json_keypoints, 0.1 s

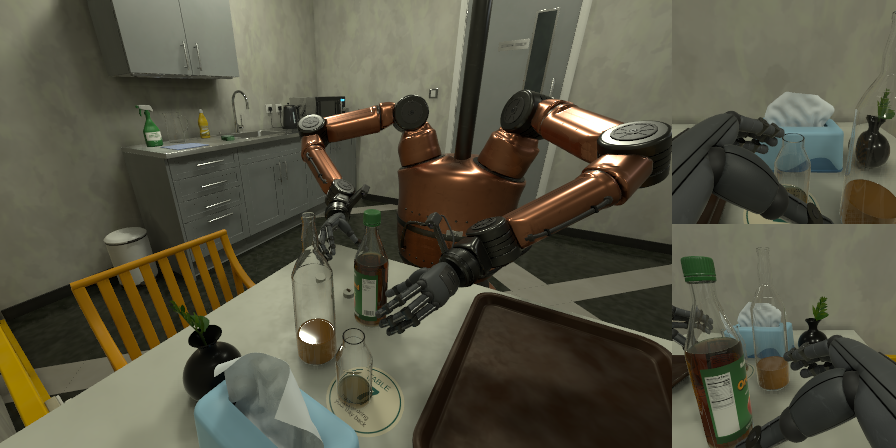R 541 -87 113, 32 79 -53, 94 -23 24, 81, tips 12 -10 103, 18 89 104, 3 90 105, -11 90 102. L 678 78 126, 42 -73 -55, -91 -32 -28, 81, tips 13 11 103, 18 -89 104, 3 -90 105, -11 -90 102. Camera 1037 244 426, -75 -54 -39, -58 82 -3
{"right": {"points": [502.3, -181.0, 176.0, 493.7, -75.0, 100.9, 588.7, -98.3, 124.6], "thumb": [12.4, -10.3, 103.3], "index": [17.7, 89.3, 104.2], "middle": [3.2, 89.7, 105.4], "ring": [-11.0, 89.8, 102.1]}, "left": {"points": [628.0, 165.0, 191.2, 632.5, 62.0, 111.9, 723.9, 93.7, 139.7], "thumb": [12.6, 10.6, 103.2], "index": [17.5, -89.0, 104.1], "middle": [3.5, -89.6, 105.3], "ring": [-10.6, -89.9, 102.5]}}

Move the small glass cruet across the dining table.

{"right": {"points": [518.7, -187.0, 184.9, 491.0, -106.5, 86.5, 586.8, -99.9, 116.5], "thumb": [12.5, -10.8, 103.2], "index": [17.6, 89.8, 104.1], "middle": [3.2, 90.3, 105.3], "ring": [-11.0, 90.3, 102.0]}, "left": {"points": [624.3, 175.9, 148.7, 654.5, 63.7, 90.2, 734.6, 122.7, 105.0], "thumb": [13.1, 10.1, 103.2], "index": [17.5, -89.1, 104.1], "middle": [3.8, -89.7, 105.0], "ring": [-10.5, -89.2, 102.3]}}
